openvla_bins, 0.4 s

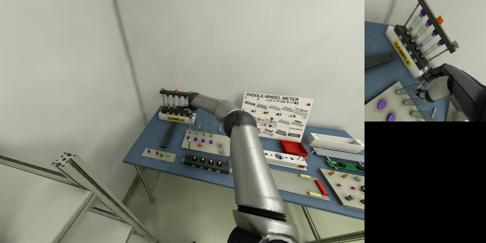R 55 -34 791, 0 78 63, 5 -63 78, 16, tips 13 24 104, 20 53 105, 5 53 105, -8 34 52. Base. Head -24 40. Camera 1509, 0 -77 -64

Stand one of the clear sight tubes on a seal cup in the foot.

132 160 65 101 118 119 3 128 129 128 128 127 127 128 126 128 128 129 126 128 128 128 128 128
